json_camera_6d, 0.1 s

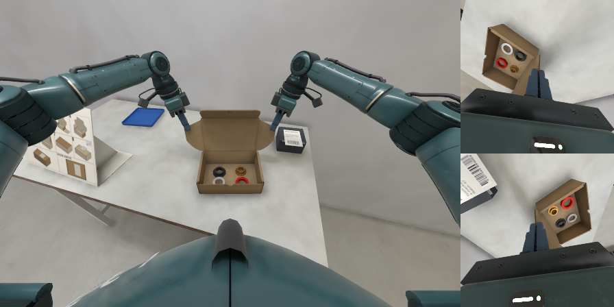R 160 -99 567, -24 72 65, -31 58 -76, 2. L -159 -98 565, 24 72 66, -34 -57 75, 2. Base. Head 0 45. Camera 531, 0 -71 -71
{"right": {"position": [0.160, -0.099, 0.567], "rotation": [0.920, 0.383, -0.083, -0.308, 0.577, -0.756], "gripper": 0.002}, "left": {"position": [-0.159, -0.098, 0.565], "rotation": [-0.910, 0.401, -0.101, -0.335, -0.572, 0.748], "gripper": 0.002}, "base": [0.000, 0.000, 0.000], "head": [0.000, 0.784]}

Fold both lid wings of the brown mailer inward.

{"right": {"position": [0.151, -0.088, 0.554], "rotation": [0.783, 0.552, -0.286, -0.586, 0.499, -0.639], "gripper": 0.000}, "left": {"position": [-0.148, -0.087, 0.552], "rotation": [-0.765, 0.569, -0.303, -0.610, -0.488, 0.624], "gripper": 0.001}, "base": [0.000, 0.000, 0.000], "head": [-0.001, 0.784]}
